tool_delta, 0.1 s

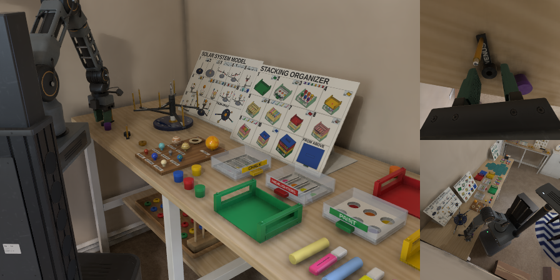R -465 495 1523, 0 100 0, 89 0 -45, 36. Base. Camera 1285, -1 37 93, 100 2 0

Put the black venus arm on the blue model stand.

R500499510500500500500 B500500500
